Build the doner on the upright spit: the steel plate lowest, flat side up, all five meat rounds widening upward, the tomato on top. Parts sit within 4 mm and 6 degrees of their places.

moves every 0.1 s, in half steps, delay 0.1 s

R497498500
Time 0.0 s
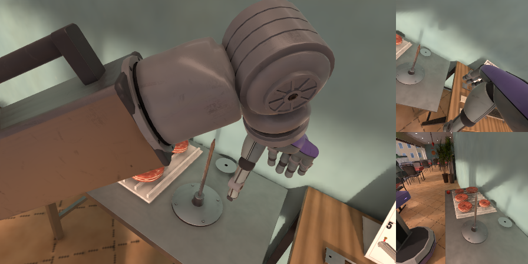C534 R537562313500600500575500566093t515490622i521603619m504605623r487605619l472601598e497524290

hold
Ri501500500r500493502l500498501
Ri502500500m501500500r500464501l501481507
Rm502500500r501442485l504457503
Rm502500500r503441464l509440481
Ri501500500r504464462l509453467
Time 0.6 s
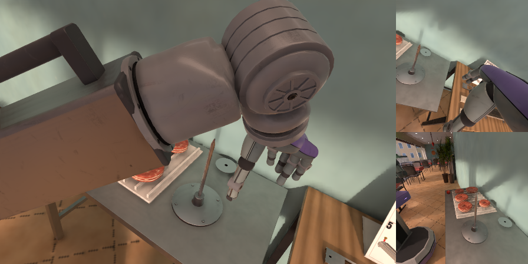C534 R537562313500600500575500566093t515490622i523603619m505605623r487556614l474569605e497524290

Rr503485473
Rl502495489
Rr500499495l501499498
Rl501499498 B504498500
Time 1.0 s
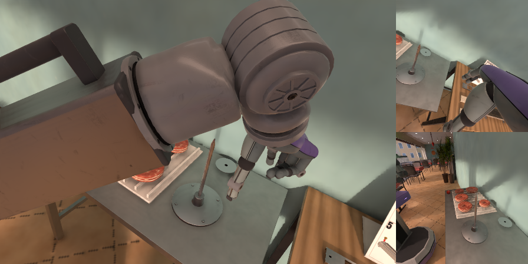C534 R537562313500600500575500566093t515490622i524603619m506605623r492532580l481533574e497524290

Rr500500498 B513493500
R503500500 B525486500
Rl501500499 B537480500
Rl501500499 B547474501
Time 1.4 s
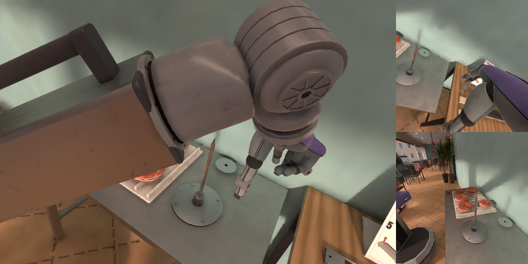C534 R544561314500600500575500566093t515490622i524603619m506605623r491532578l481532572e507524292

B553471501
B557469501
B556470500
B552472500
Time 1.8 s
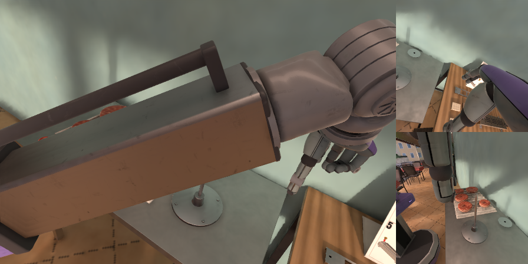C534 R569562321500600500575500567093t515490622i524603619m506605623r491532578l481532571e532524299

B544476500
B534482500
B521489500
hold
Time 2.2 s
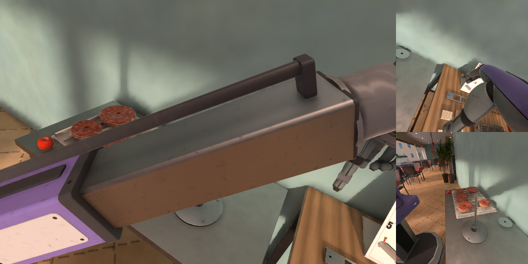C534 R587562325499600500575500567093t515490622i524603619m506605623r491532578l481532571e548524302

hold
hold
hold
R494526539487482490500t500501500m500499500
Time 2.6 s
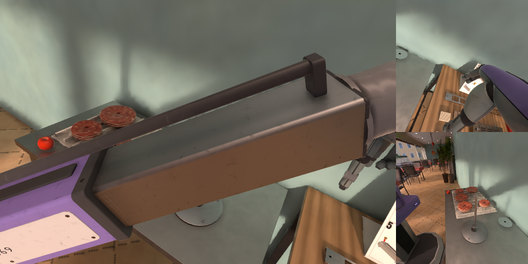C534 R588562325500600500575500567093t515490622i524603619m506605623r491532578l481532571e548524302

R483550575477464480500t500504500i500497501m500496500
R477570607468450474500t500508500i500494502m500493500
R477570610464448475500t500510500i500491503m500490500
R476570612460444477500t500510500i500492502m500489500
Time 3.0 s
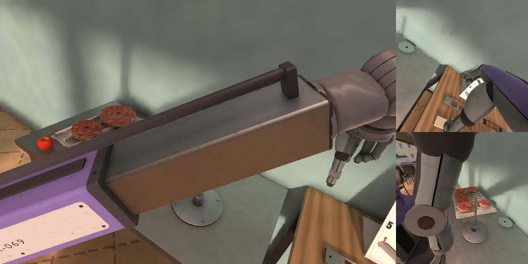C534 R586571338513598487558503581088t515496622i524599621m506600623r491532578l481532571e543534319

R476568612459442478500t500510500i500491502m500489500
R478568611458440481500t500511500i500491501m500489500
R477566607460440483500t500510500i500490501m500489500
R476566605459440485500t500507500i500490500m500489500
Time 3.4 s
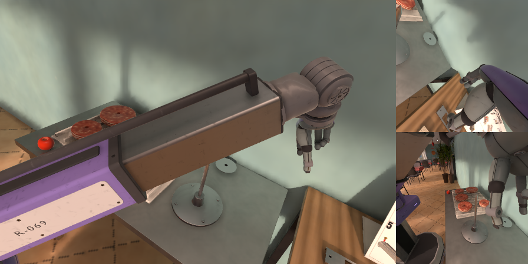C534 R583582356532590472530518593065t515507622i524589623m506587623r491532578l481532571e540541336

R474566606459438488500t500505500i500489500m500489500
R474566606460438490500t500505500i500490500m500490500
R473568605460438490500t500506500i500490500m500490500
R474570602461440491500t500507500m500495500
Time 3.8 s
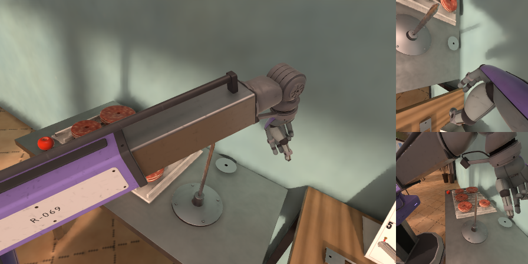C534 R579596379555576466491546589041t515517622i524574623m506572623r491532578l481532571e535554364

R472570600462440493500t500507500i500493500m500495500
R471574599464440495500t500508500i500495500
R469574595464440495500t500505500
R468576591466442495500t500505500
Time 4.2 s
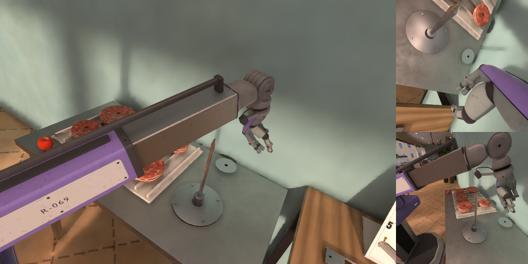C534 R574610398571565473464567565025t515526622i524566623m506565623r491532578l481532571e531566384

R468578588470442497500t500503499i500498499m500498499
R467580587472444499500t500508497i499495499m500495498r500499497l501500498
R469580583473444497500t500501500i499500500m501500500r500499500l501501500
R468584578476446498500t500504499i500499500m500499500r500500499l501500499
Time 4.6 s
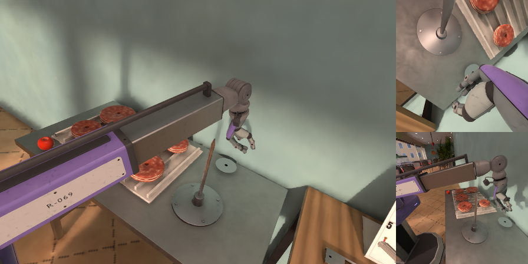C534 R569625415580559488447578533015t515532621i523562622m506562622r492531577l481532570e526579401

R470590570479446498500t501508498i500497499m500497499r500499496l501500497
R466594565482448499500t500499501i501502501m500502501r500500501l501500501
R467598562483448498500m500503501r500500502
R466602558486452498500l500501502
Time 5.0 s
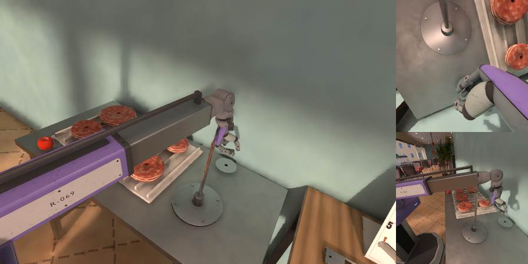C534 R563642430581558508442582502013t516534621i524563623m506563622r492531577l482532570e520594412

R468606554490454497500
R469602543494458499500
R473590530499464498500
R482556516500476500500
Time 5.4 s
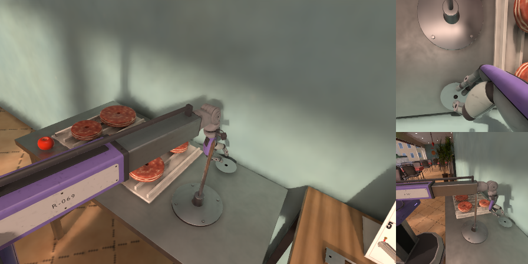C534 R557662440577557527446582480019t515531622i524565623m506565623r492531578l481533570e515611416

hold
hold
hold
hold
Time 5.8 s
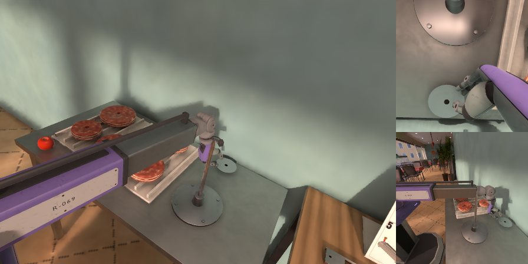C534 R555667442575557533448582477019t515531622i524565623m506565623r492531578l481533570e514614416

hold
R499496496
R501494494
hold
R500496497
hold
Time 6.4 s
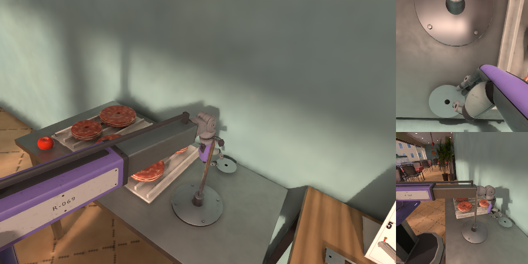C534 R555667442575557533448582477019t515531622i524565623m506565623r492531578l481533570e515614416

hold
R500522493
R503544490
R510554493
R517542500
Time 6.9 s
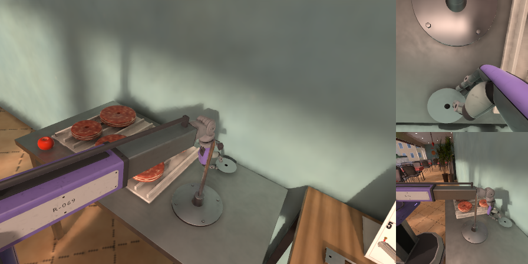C534 R556673441575557532448582477019t515531622i524565623m506565623r492531578l481533570e515619415

R526522508
R528506511502500496500
R520498507506500485500
R508494501513500473500
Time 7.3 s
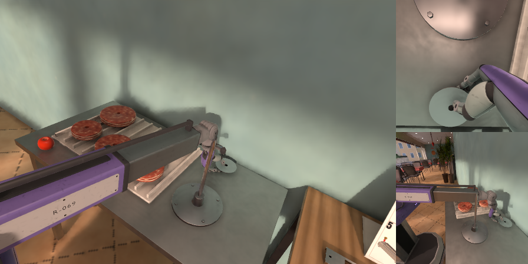C534 R561675443577555533450584478018t515531622i524565623m506563623r492531578l481533570e518622417

R498492497517500465500
R495492496515500464500
R496494498511500474500m500503501
Ri499499499
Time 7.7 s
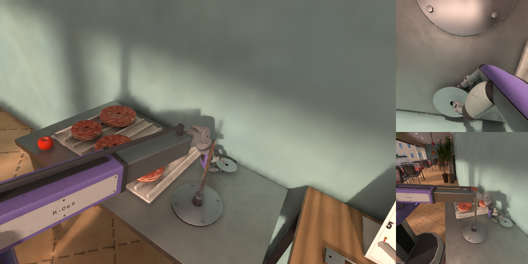C534 R560673442585536537467593485018t515531622i524565623m506563623r492531578l481533570e510626412

Rm500503500
Rm500503500
R502500499500500497500
Ri500500501m500504500
hold
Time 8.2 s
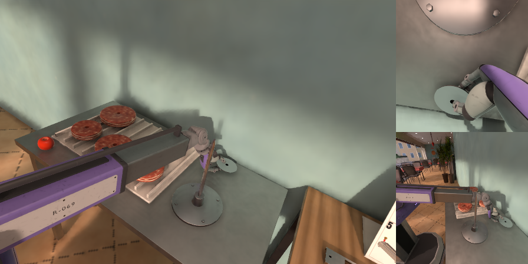C534 R560673443586535537468594486019t515530622i523565622m506564623r492531578l481533570e509626412

Rt500504500m500501500
Rt500506500
hold
Rt500505500
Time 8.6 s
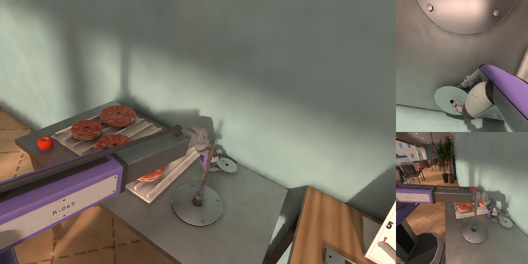C534 R560673443586535537468594486014t515535622i523565623m506563622r492531578l481533570e509626412

Rt500505500
hold
Rt500504500
Rt500504500
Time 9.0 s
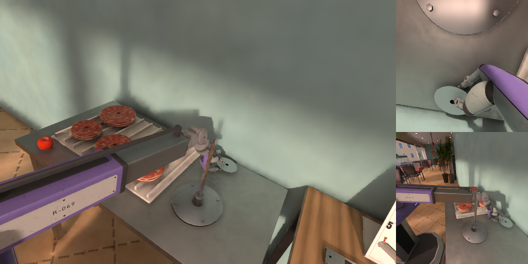C534 R560673443586535537468594486009t515540622i523565623m506563623r492531578l481533570e509626412

Rt500504498i500495499m500498499r500500499l501500500
Rt502514492i499489497m500492497r500499497l501499497
Rt504525484i498483495m499486494r500499496l501499496
Rt505530480i497481494m499484492r500499496l502499496
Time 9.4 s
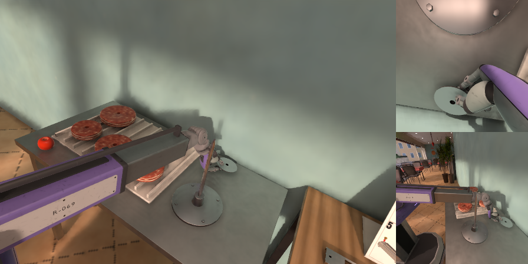C534 R561673443586535537468594486000t516546620i523560622m506560621r492530577l482532569e509626412

Rt505528481r500499496l502500496
Rm499485492r500499496l502500496
Rt505529480r500499496l501499496
Rm499486493r500499496l500499496
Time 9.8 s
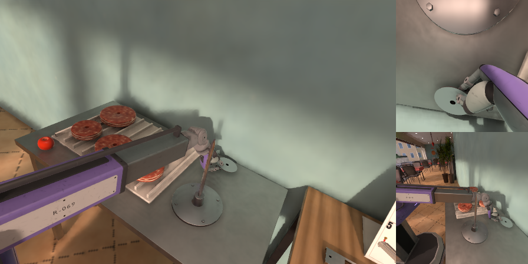C534 R561673443586534537469594486000t515546619i522558622m506558621r492529571l484531562e509627412

R499498498r500499496l500499496
Rr500499496
Rr500499496l500500498
hold
R499500498
Rr500501498l501501499
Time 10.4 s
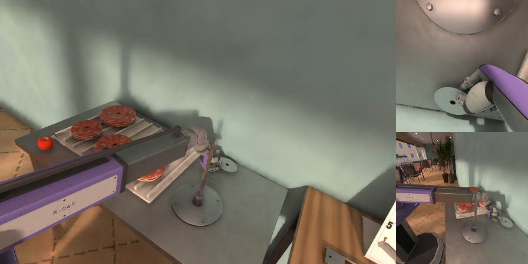C534 R561673443586534537469594486000t515546619i522558622m507558621r492527566l483530558e509627412

hold
R499498498
Rr499501498
R499498498502500499500
R498494497506500488500
R495488496510500477500
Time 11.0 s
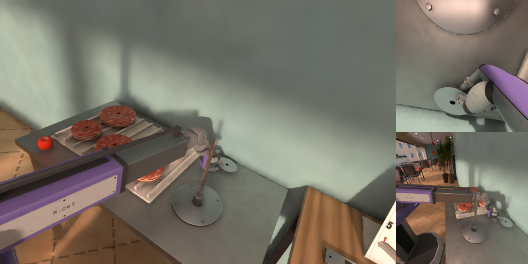C534 R560673443587533537470594487000t515546619i522558622m507558621r492529565l483531556e508627411

R492484496513500468500
R492482496515500466500
R492480496514500465500
R494474495515500466500
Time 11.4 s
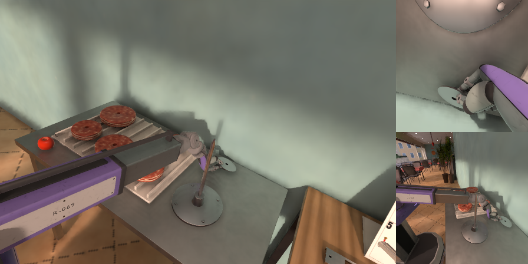C534 R560671443591513539488599495000t515546620i522558622m507558621r492529565l483531556e500633408

R495460496517500465500
R495450496515500466500
R496460498510500477500
hold
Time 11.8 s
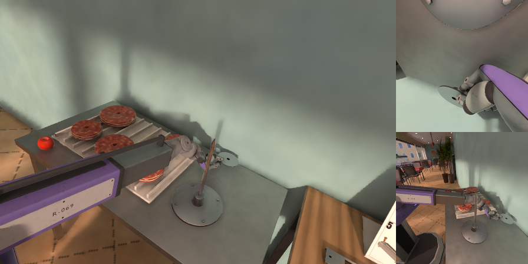C534 R559663442592491539509600504000t515546620i522558622m507558621r492529565l483531556e494635405

R499494498502500496500
hold
hold
hold
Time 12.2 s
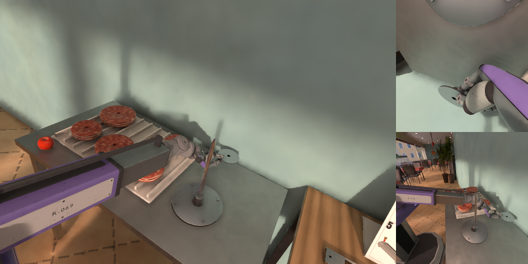C534 R558662442591488539511599505000t515546620i522558622m507558621r492529565l483531556e493635405

R478462497500498500500
R456428498
R434402499502496499500i499485495m498485492r500500498l500500501
R432400499
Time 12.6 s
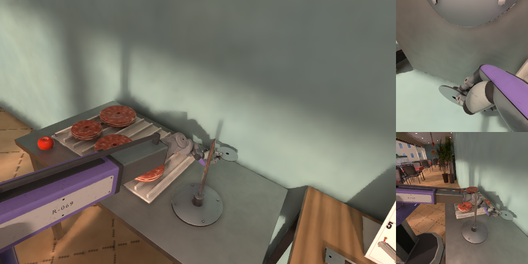C534 R553654442591488540511599505000t515546620i522558622m506558621r492529565l483531556e488626404

R432400499500496497500
R434398499500496497500t505530480m503487493
R436400501
R434398502502496499500
